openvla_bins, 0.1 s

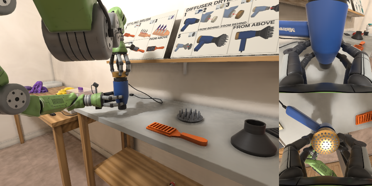R -98 -102 767, 4 97 22, 54 17 -82, 60, tips 19 -38 146, 18 38 146, -18 38 146, -18 -38 146. L -95 27 795, 99 -7 9, 11 22 -97, 68, tips 19 43 146, 18 -42 146, -18 -33 146, -18 35 146. Base. Camera 293, -4 -97 -22

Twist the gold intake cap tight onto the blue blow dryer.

128 129 128 128 128 128 91 128 128 128 128 128 128 128 128 128 128 128 128 128 128 128 128 128 128 109 128 128 128 128 128 128 128 128 128 128 128 128 128 128 128
